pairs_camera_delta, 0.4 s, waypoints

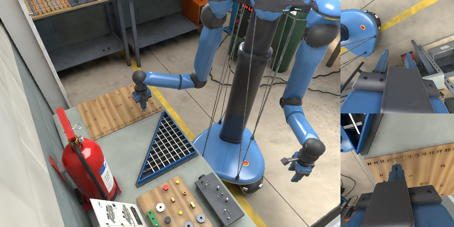R -156 -41 1464, 1 65 76, -86 39 -32, 3. L 571 281 1166, 1 65 76, -10 76 -65, 46. Base. Camera 1154, -2 -65 -76

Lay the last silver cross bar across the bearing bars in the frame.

R: position x=+15 y=+114 z=-106 rotation rx=+3.2 ry=-1.4 rz=+1.1 grip=-3 | L: position x=+0 y=+0 z=+0 | base forward=+0 left=+0 turn_left=+0.0
